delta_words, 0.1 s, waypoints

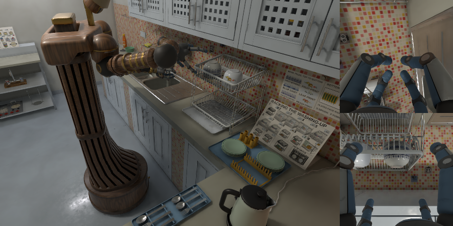R 165 474 1453, 73 51 46, -8 -61 79, 195, tips 0 -110 179, 110 0 179, 0 110 179, -110 0 179. L 28 755 1877, 90 30 31, -2 74 -67, 36, tips 0 28 179, 27 0 178, 0 -27 178, -28 0 179. Base. Camera 980, 0 54 84, 100 0 0

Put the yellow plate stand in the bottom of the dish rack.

R right 1 near 2 tipaway 0t500500500i500500500m500500500r500500500 L right 1 near 1 tipleft 1 close 1t500499499i500500500m500500500r500500500 B501390546
